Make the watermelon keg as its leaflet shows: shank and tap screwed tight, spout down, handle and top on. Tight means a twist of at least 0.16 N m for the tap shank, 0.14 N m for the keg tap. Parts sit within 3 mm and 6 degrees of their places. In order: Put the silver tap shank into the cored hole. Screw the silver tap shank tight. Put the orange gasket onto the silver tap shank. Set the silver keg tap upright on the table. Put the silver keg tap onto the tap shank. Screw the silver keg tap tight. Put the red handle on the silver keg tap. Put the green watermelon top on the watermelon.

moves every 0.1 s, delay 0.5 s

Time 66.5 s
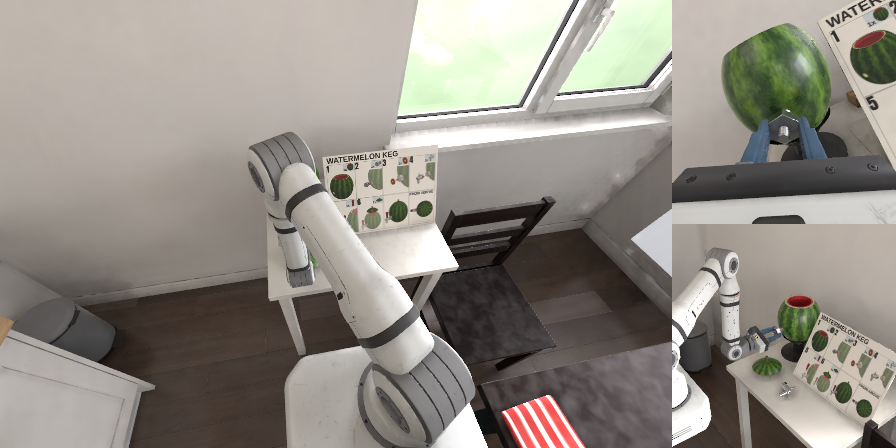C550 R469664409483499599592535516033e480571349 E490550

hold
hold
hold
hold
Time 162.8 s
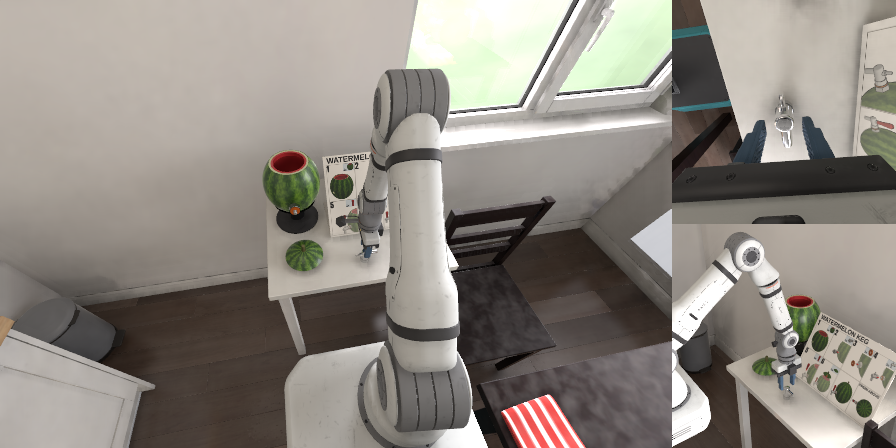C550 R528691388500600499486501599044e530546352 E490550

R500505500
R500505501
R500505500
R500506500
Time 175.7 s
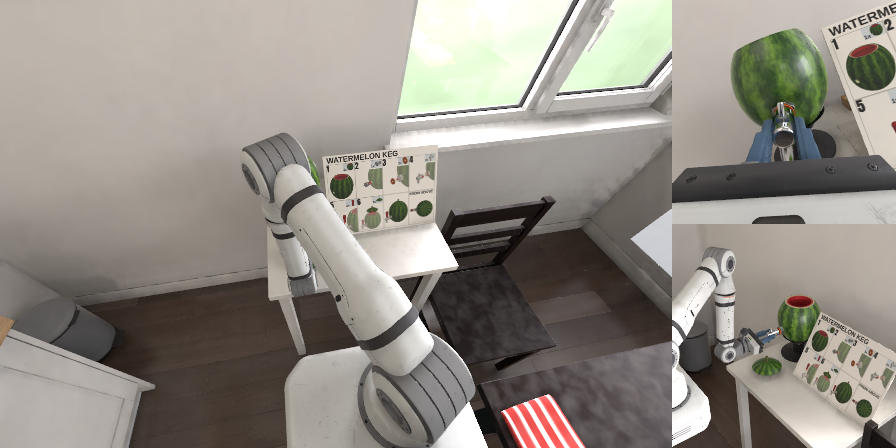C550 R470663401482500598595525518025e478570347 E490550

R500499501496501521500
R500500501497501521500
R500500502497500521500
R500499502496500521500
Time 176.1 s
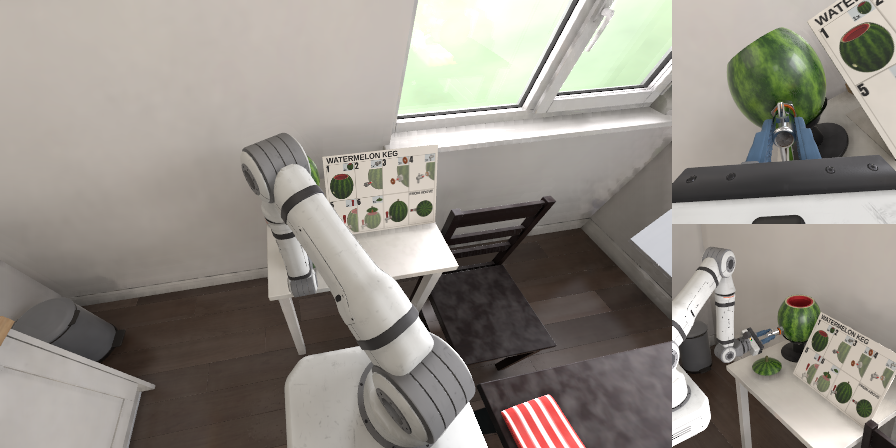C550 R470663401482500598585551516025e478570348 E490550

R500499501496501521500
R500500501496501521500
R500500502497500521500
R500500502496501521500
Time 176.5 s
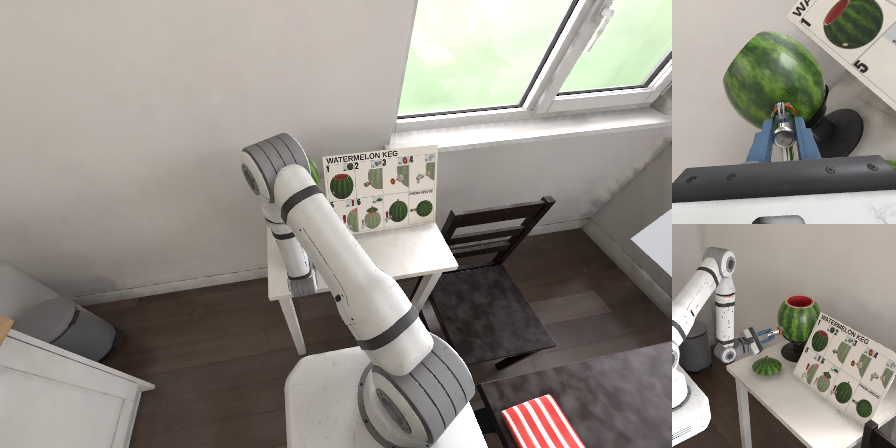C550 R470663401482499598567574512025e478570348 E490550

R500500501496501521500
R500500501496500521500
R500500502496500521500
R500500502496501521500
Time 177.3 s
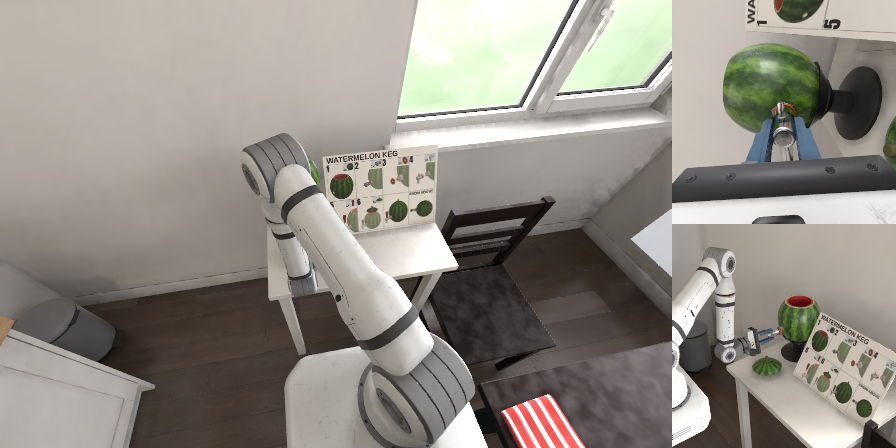C550 R471663401483500598516599503025e478570348 E490550

R500500502496501521500
R500500501496501521500
R500500501496500521500
R500500501496500521500
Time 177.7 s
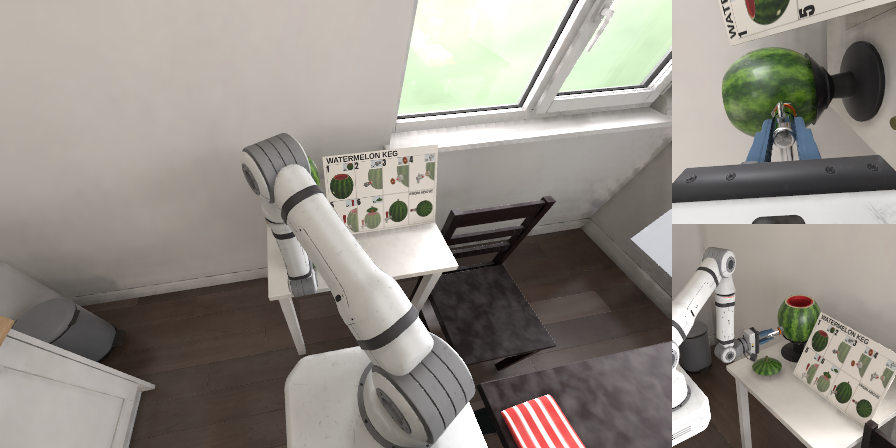C550 R471663401483500598487599498025e478570348 E490550

R500500502496500521500
R500500502496501520500
R500500501496500520500
R500500501496500521500
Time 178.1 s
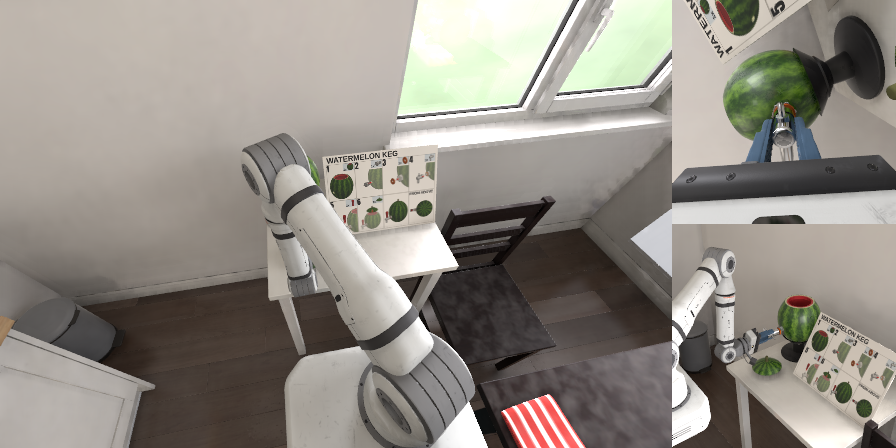C550 R471663401483500599459591493025e478570348 E490550

R500500501496500521500
R499500502496500521500
R500500501496500521500
R500500501496500521500
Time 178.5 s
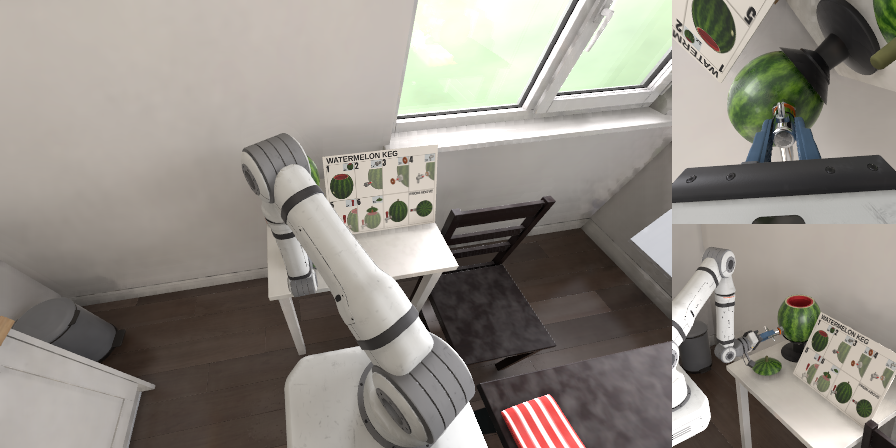C550 R471663402483500599436576489025e478570348 E490550

R500500502496500521500
R499500501496500520500
R499500501496500520500
R499500501496500521500
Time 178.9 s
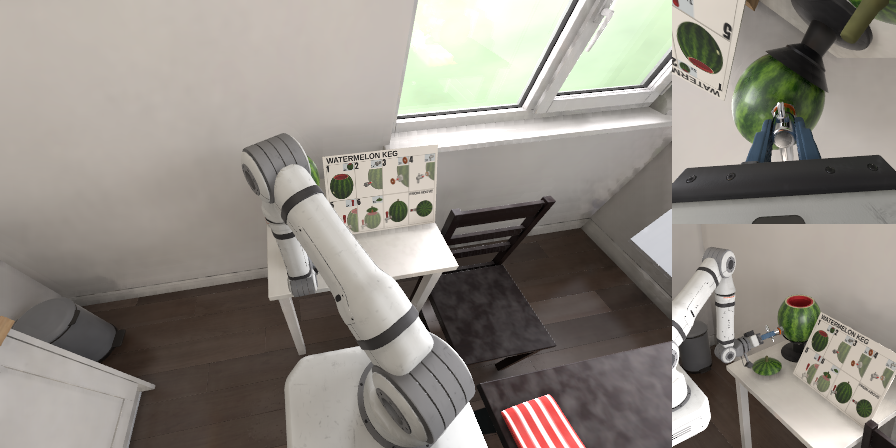C550 R471663402483500599419556486025e478570348 E490550

R499500502496500521500
R499500501496500521500
R499500501496500521500
R499500501496500521500
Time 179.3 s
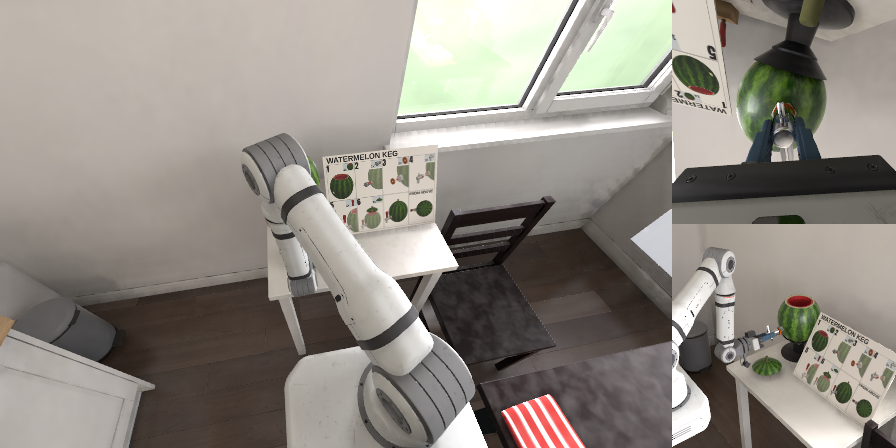C550 R471663402483501599405527483025e478570347 E490550

R499500502496500520500
R499500501496500520500
R499500501496500521500
R499500501496500521500
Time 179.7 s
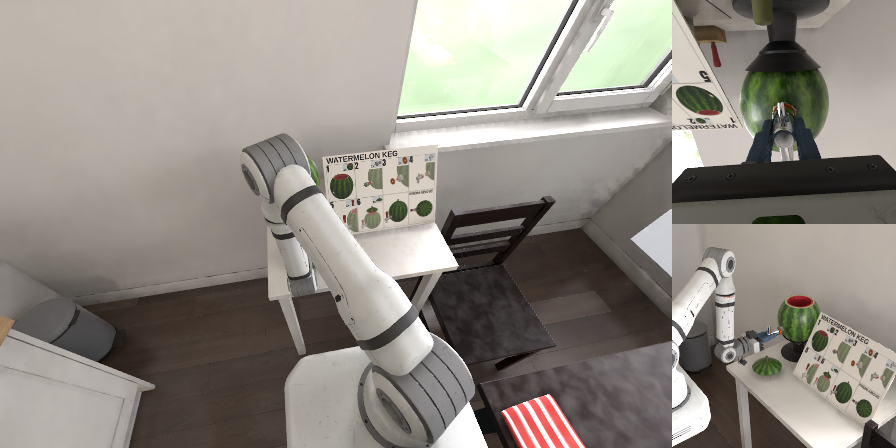C550 R471663402483501599401501483025e478570348 E490550

R499500502496500521500
R499500501496500520500
R499500501496500520500
R499500501496500521500
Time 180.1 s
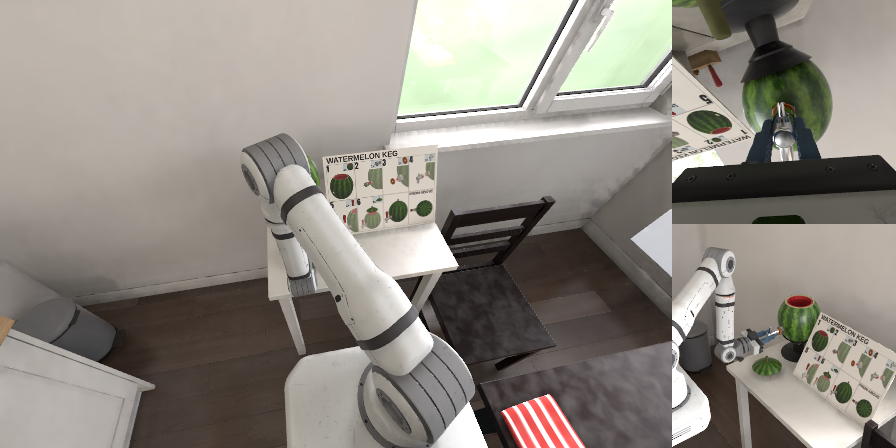C550 R471663402483501598406469484025e478570347 E490550

R499500502496500521500
R499500501496500521500
R499500501496500521500
R499500501496500521500
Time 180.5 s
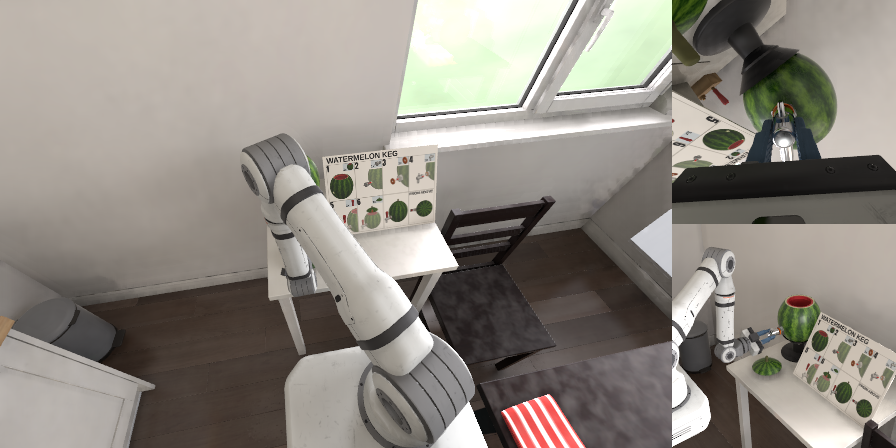C550 R471663402483501598419443486025e478570347 E490550

R499500502496500520500
R499500501496500520500
R499500501496500521500
R499500501496500521500
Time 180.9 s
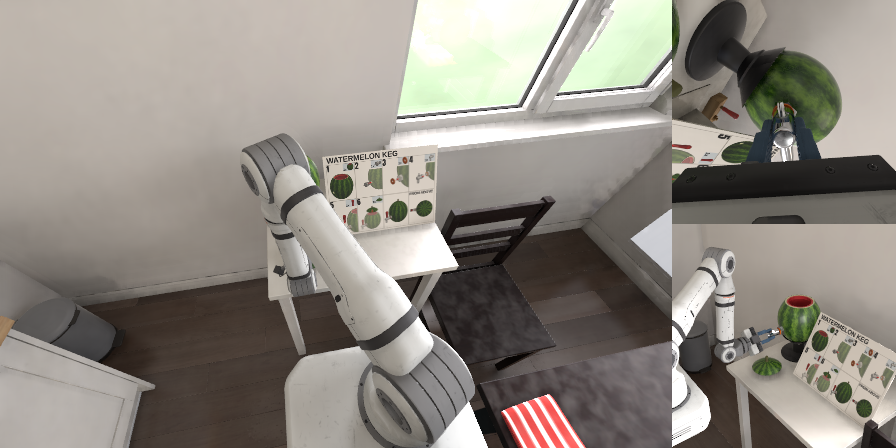C550 R471664402482501598436424489025e478570347 E490550

R499500502496500521500
R499500501496500520500
R499500501496500520500
R499500501497500521500
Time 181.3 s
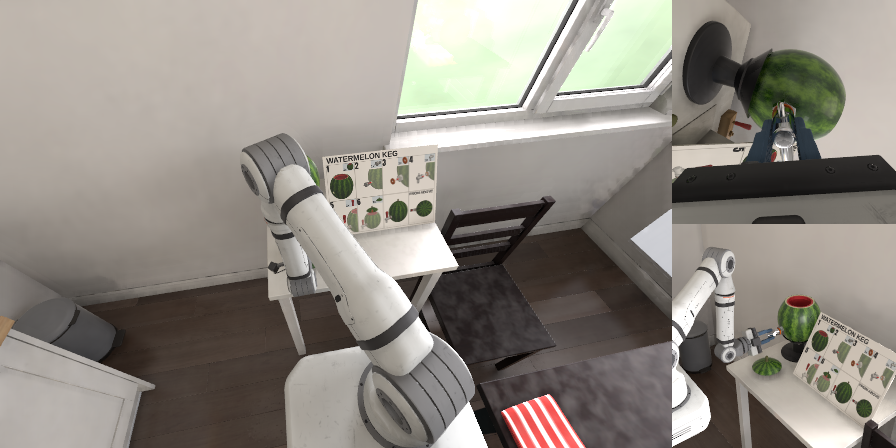C550 R471664402482501598463407494025e478570347 E490550

R499499502496500521500
R499499501496500521500
R499499501497500521500
R499499502497500521500
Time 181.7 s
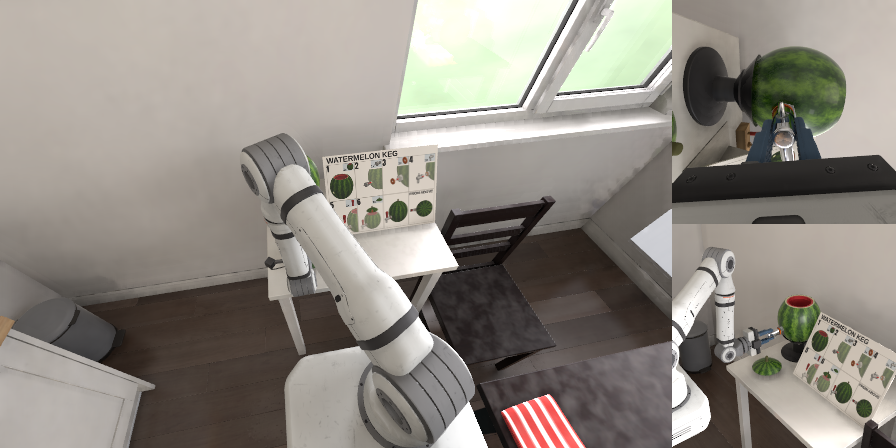C550 R471664402482501598487401499025e478570347 E490550

R499499501497500521500
R499499501497500521500
R499499502497500520500
R500499501497500520500
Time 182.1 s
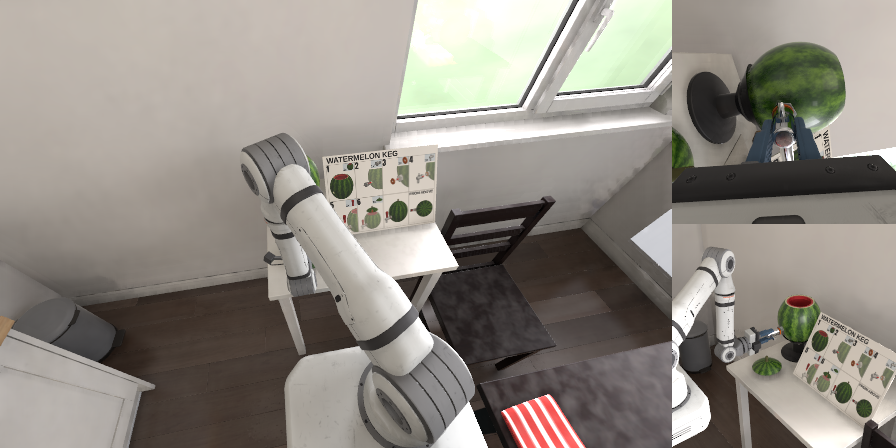C550 R470664402482501598516401504025e478570347 E490550

R500499501497500521500
R500499502497500521500
R500499502496500521500
R500499501496500521500
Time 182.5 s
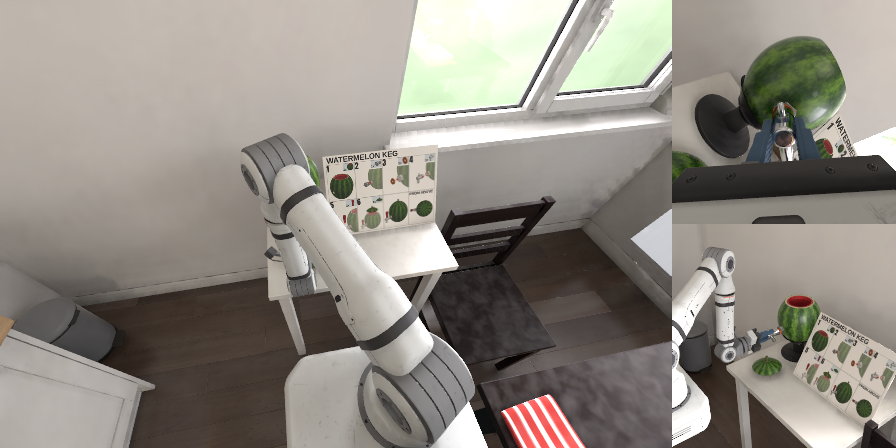C550 R470664402482500598547412509025e478570347 E490550

R500499501497500521500
R500499502497500521500
R500499502497500521500
R500499501497500521500
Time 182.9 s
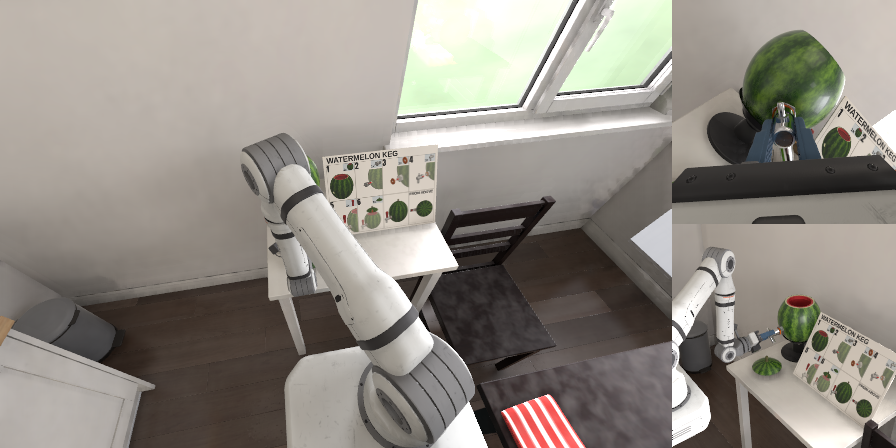C550 R470663402482501598569429513025e478570347 E490550

R500499501497500516500
hold
R500499501500500503500
hold
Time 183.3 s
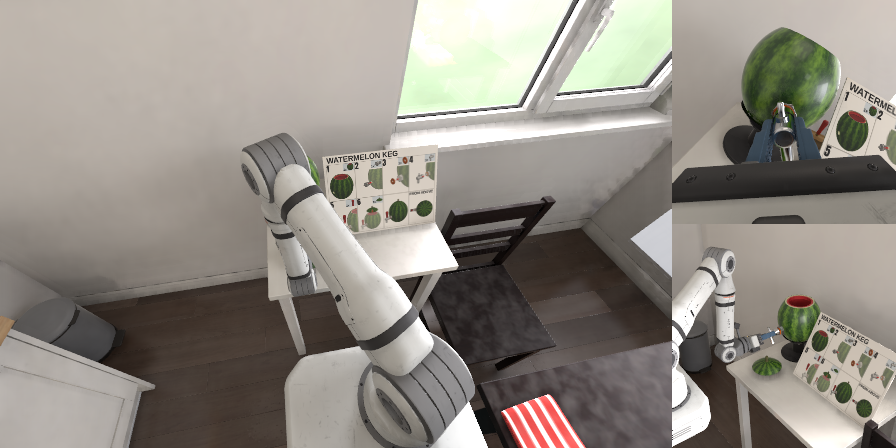C550 R470663402482500598587453516025e478570348 E490550

hold
hold
R500499500
hold
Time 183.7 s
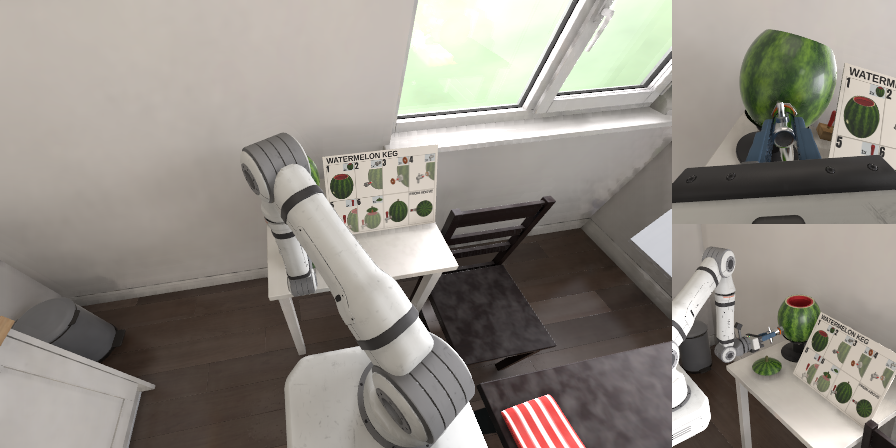C550 R470663402482500598593467517025e478570347 E490550

R500500499
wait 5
R500500499500500499540
R500500499500500499540
R500500499500500500540
R500499500500500500540
R500499500500500500540
R500499500500500500540
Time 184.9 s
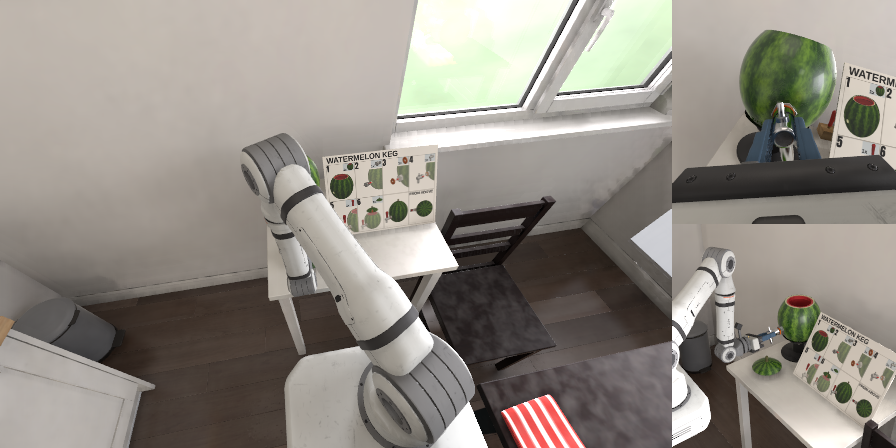C550 R470663401482500598593467517027e478570347 E490550

R500500500500500500539
hold
hold
hold
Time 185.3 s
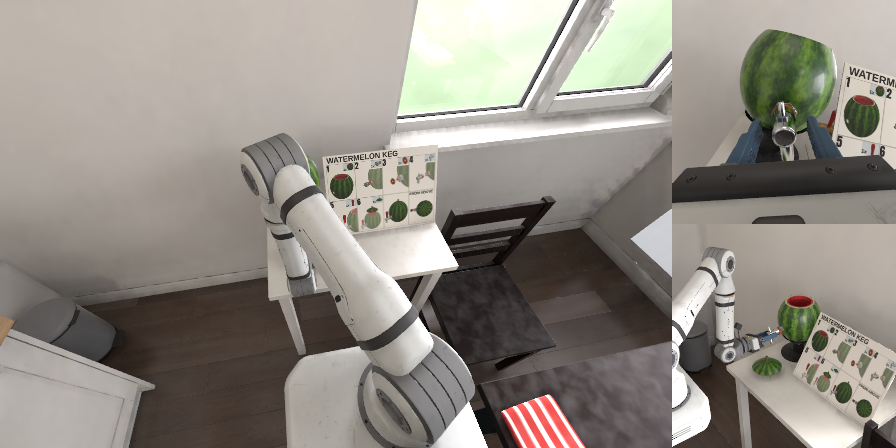C550 R470663401482500598593466517059e478570347 E490550

hold
hold
hold
hold
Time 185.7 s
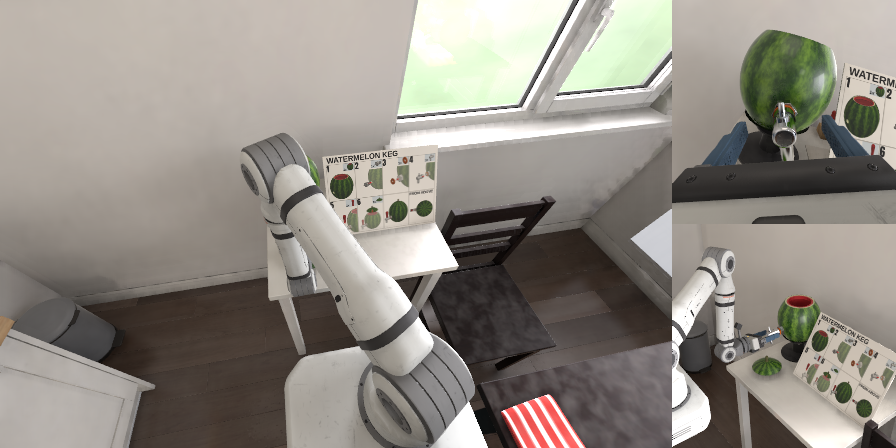C550 R470663401482500598593466517099e478570347 E490550

R501500500501500495500
R500500500502500486500
R500500500505500469500
R500500500508500453500
R501500500510500445500
R500500500510499443500
R500500500510499443500
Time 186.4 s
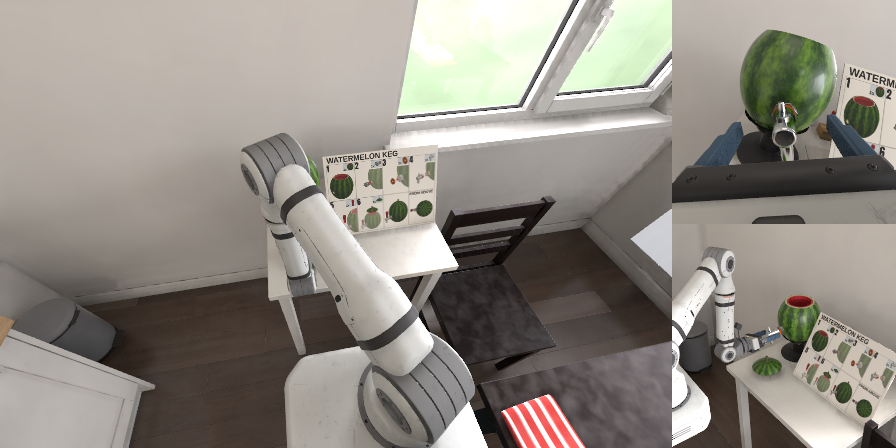C550 R470663401482500598591462517102e478570347 E490550

R500500500510500443500
R500500500510500443500
R500500500510500442500
R501500500510500442500
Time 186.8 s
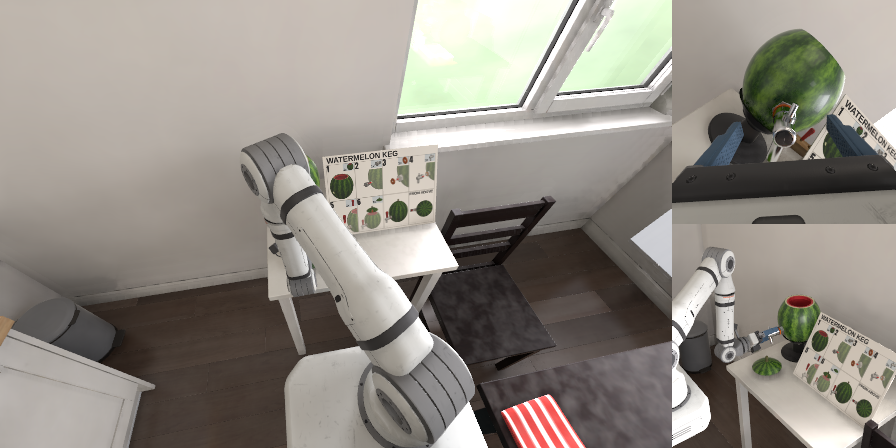C550 R471664402482500598550414509102e478570347 E490550

R501500500510500443500
R500500500509500443500
R500499500509500443500
R500499499510500443500
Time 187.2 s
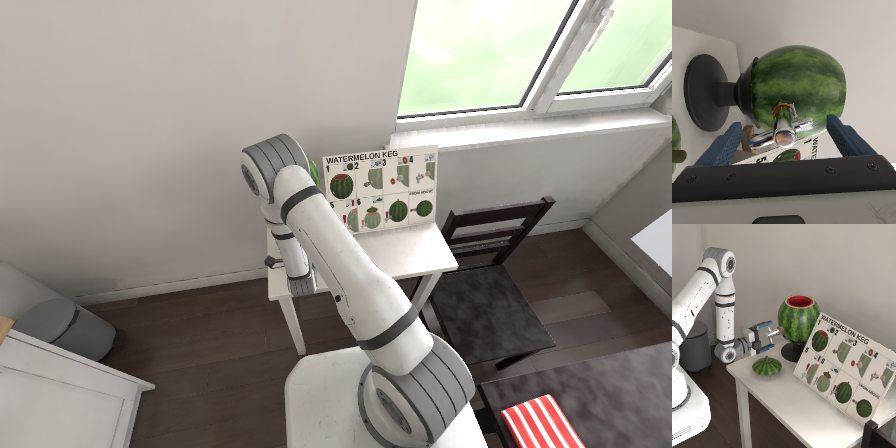C550 R471664402482501598473404496102e478571347 E490550

R500499499510500443500
R500500500510500442500
R500500501509500446500
R500500500506500465500
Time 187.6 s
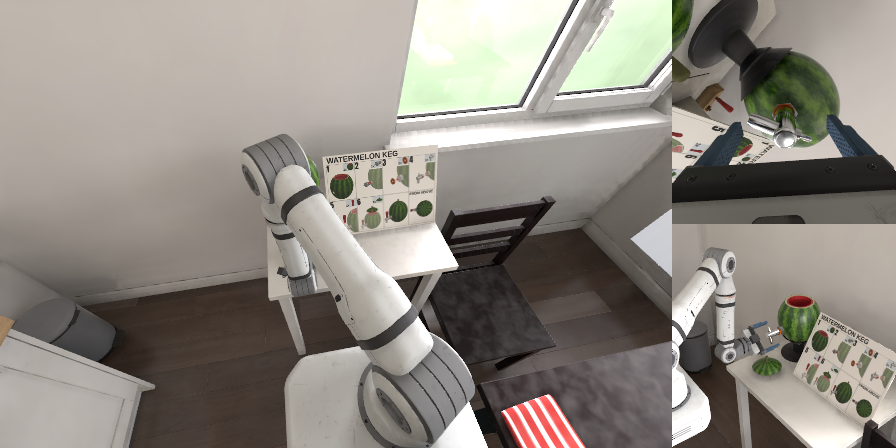C550 R471664402483501598418445486102e478571347 E490550

R500500500502500485500
hold
hold
R500499500500500501460
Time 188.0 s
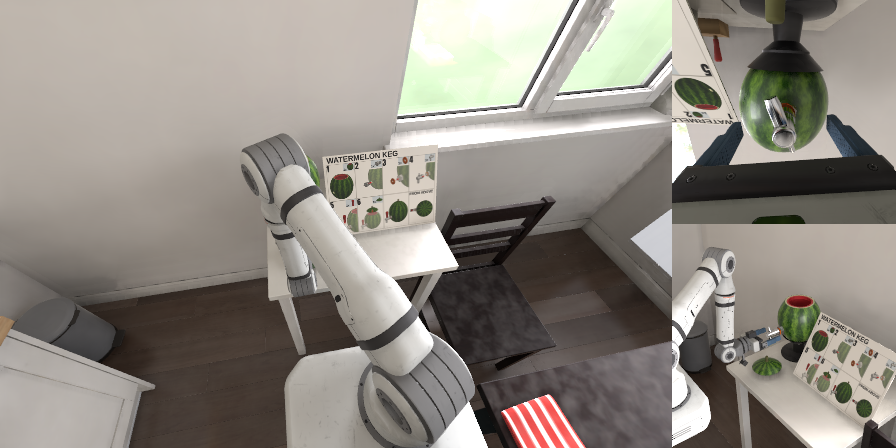C550 R471663402483501599407533484102e478570347 E490550

R500499500500500501460
R500500500500500500460
R500500500500500500460
R500500500500500500460
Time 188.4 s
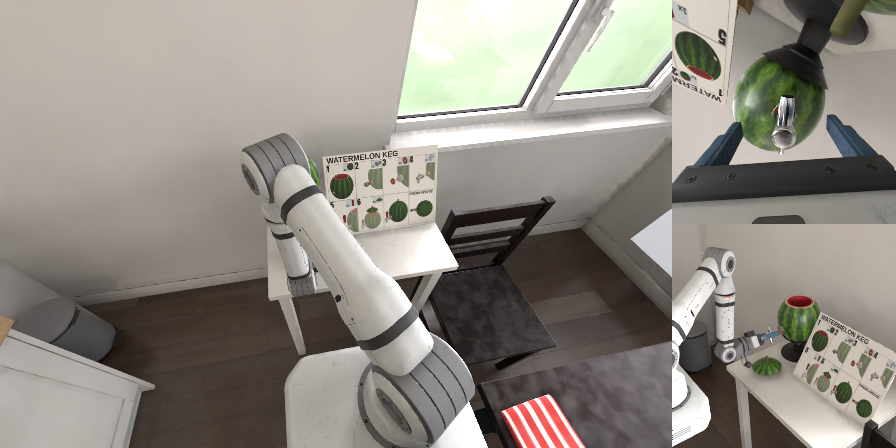C550 R471663402483501599416553485102e478570347 E490550

R500499500500500500460
R500500500500500500460
R500500500500500500460
R500500500500500500460
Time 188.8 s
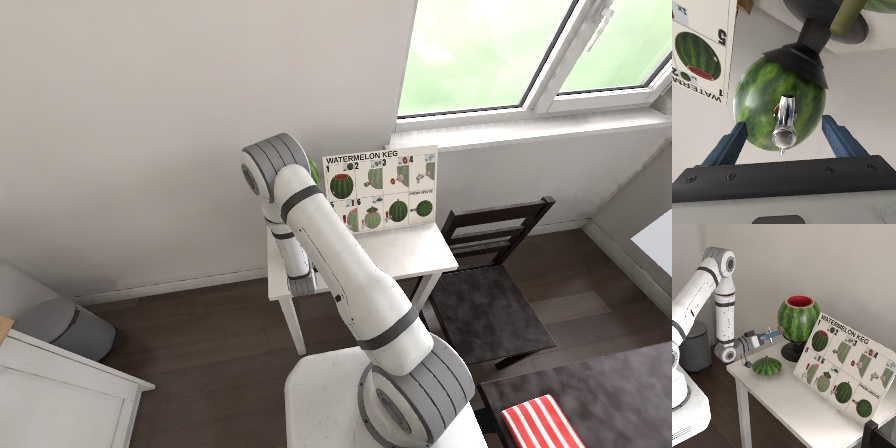C550 R471663402483501599416553485086e478570347 E490550

R500499499500500500460
R500500499500500500463
R500500500
hold
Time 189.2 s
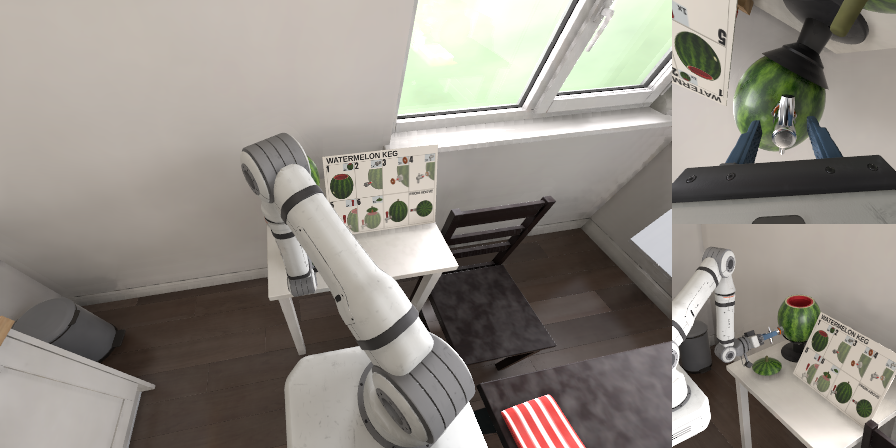C550 R471663402483501599416552485046e478570347 E490550

hold
hold
hold
R500500500499500509500
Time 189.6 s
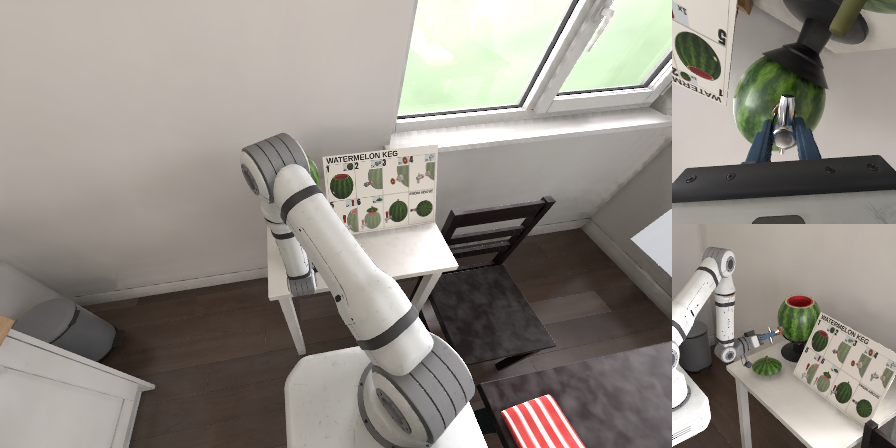C550 R471663402483501599416552485025e478570347 E490550

R500500501496500526500
R500500501493500539500
R500500502493500544500
R500500502493500544500
R500500501493500544500
R500500502493500544500
R500500502492500544500
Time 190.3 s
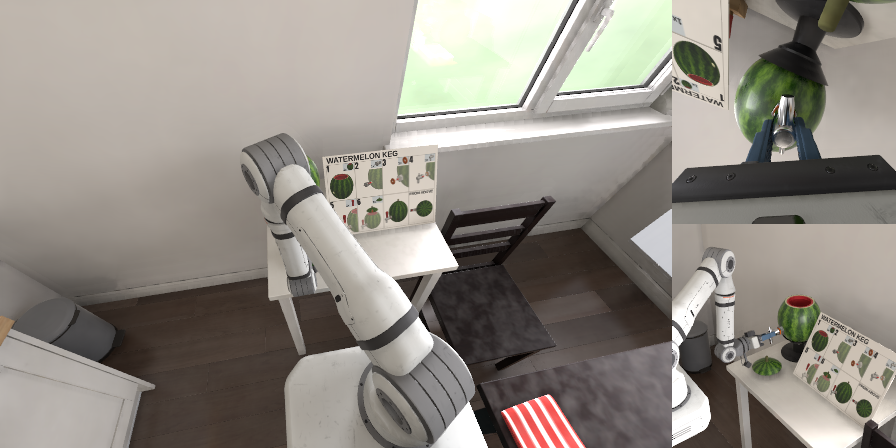C550 R471663402483501599409539484025e478570347 E490550

R500500501492500544500
R500500501493501544500
R500500502493501544500
R500500502492500544500
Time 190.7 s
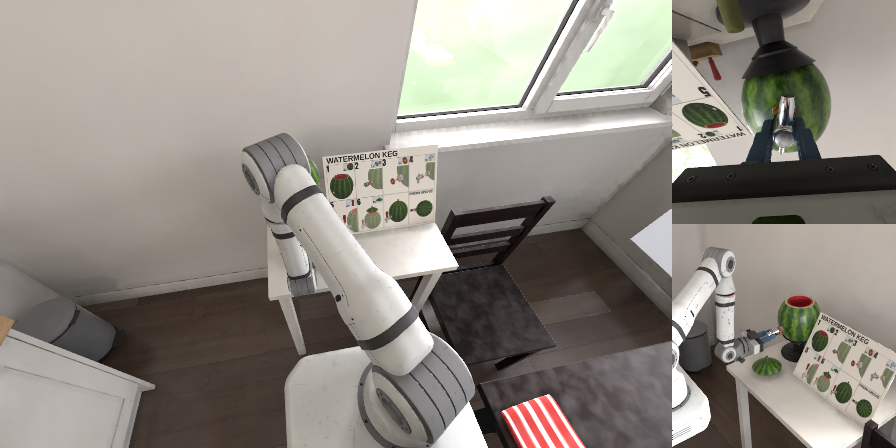C550 R471663402483501598404479483025e478570348 E490550

R500500502492501544500
R500500501492501544500
R500500502492501544500
R500500502492501544500
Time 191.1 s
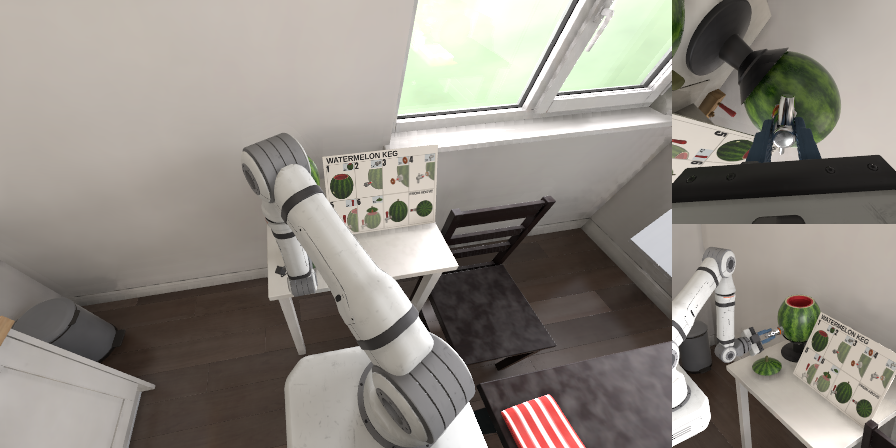C550 R471664402482501598440421490025e478570348 E490550

R500500501492500544500
R500500501492501544500
R500500502492501544500
R500500502492500544500
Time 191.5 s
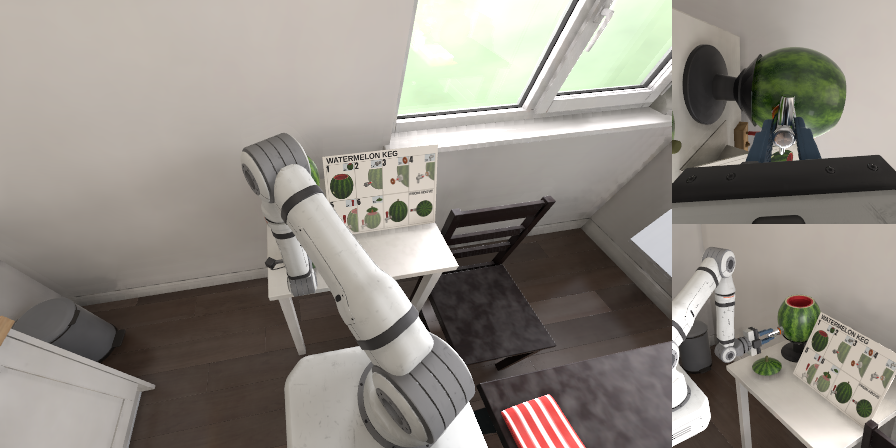C550 R470664402482501598489401499025e478570348 E490550

R500500501492500544500
R500500502492501544500
R500500502493500535500
R500500502496500519500
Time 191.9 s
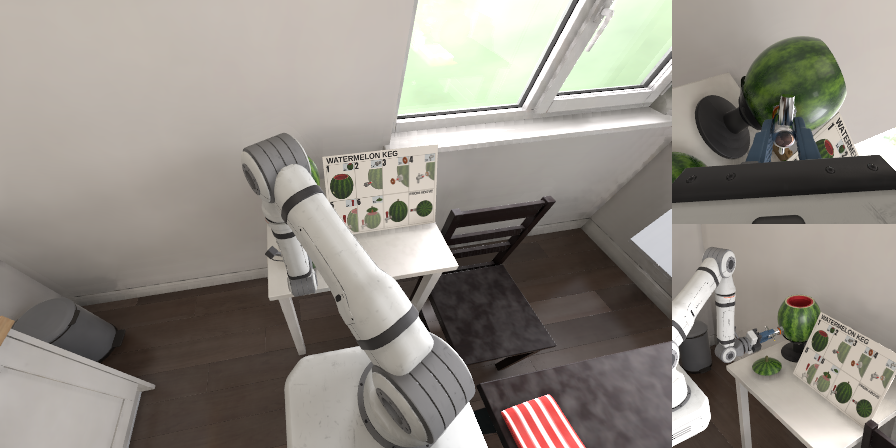C550 R470664402481500598548413509025e478570348 E490550

hold
hold
hold
R500500500500500500500
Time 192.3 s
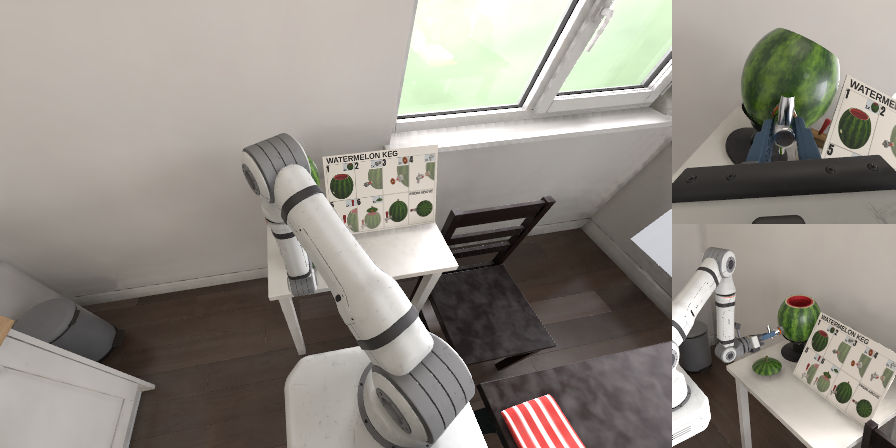C550 R470663402482500598592464517025e478570348 E490550

hold
hold
hold
R500500500500500500540
R500500500500500500540
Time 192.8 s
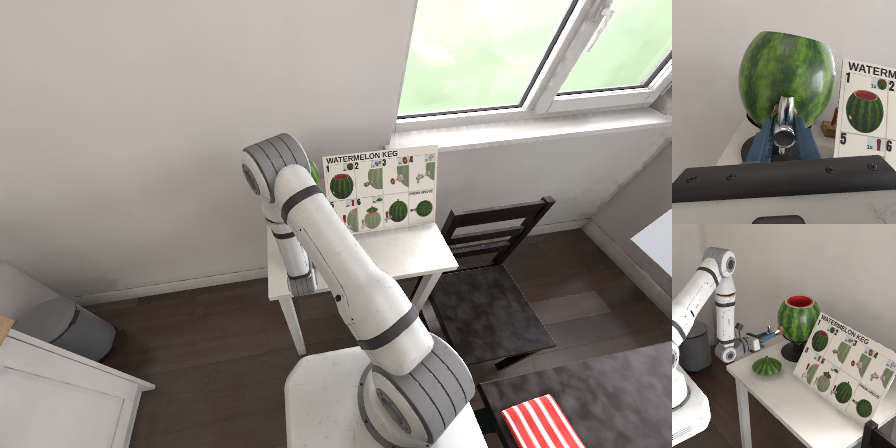C550 R470663402482500598595474518025e478570348 E490550

R500500500500500500540
R500500500500500500540
R500500500500500500540
R500500500500500500540
R500500500500500500540
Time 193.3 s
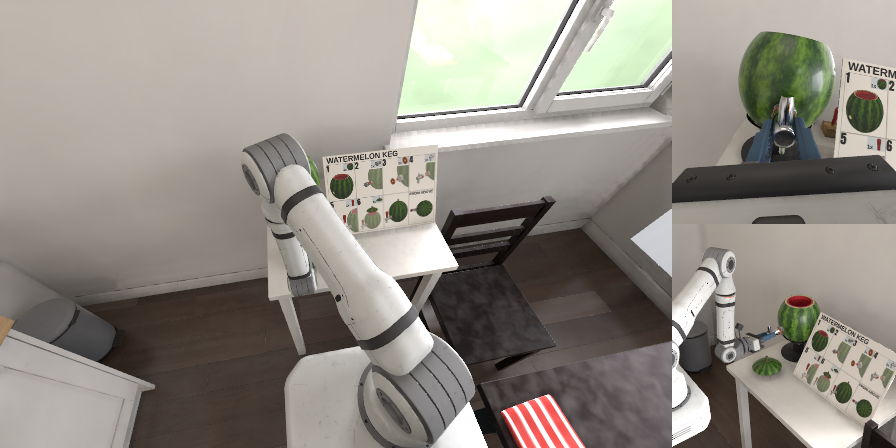C550 R470663402482499598595474517028e478571348 E490550

R500499500500500500538
hold
hold
hold
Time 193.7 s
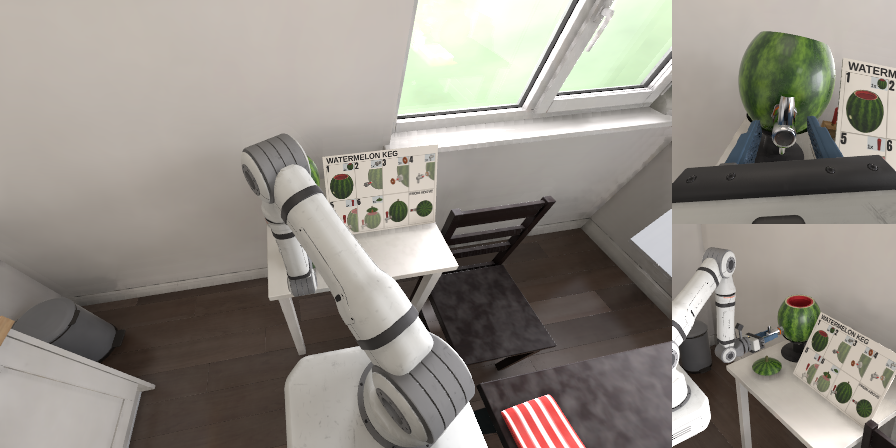C550 R470664402482499598595474517060e478571348 E490550

hold
hold
hold
R500500500501500493500
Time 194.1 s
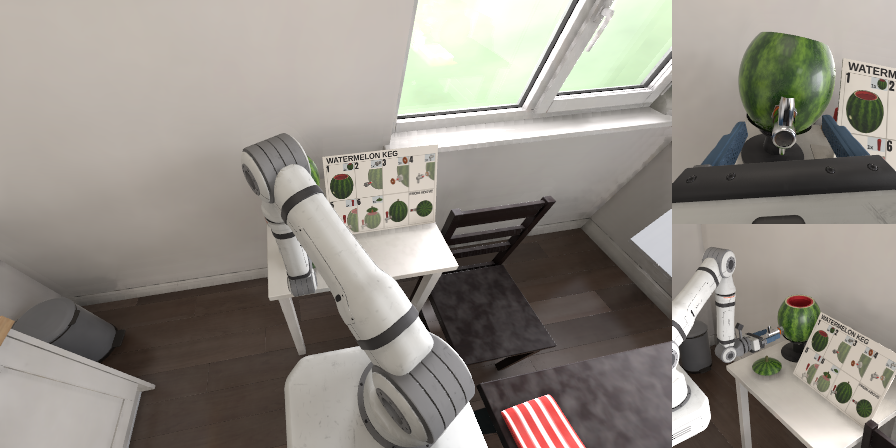C550 R470663402482499598595474517100e478570348 E490550

R501501501502500485500
R501500501505500468500
R500500501508500453500
R500500500510500444500
R500500499510500442500
R500500499510500442500
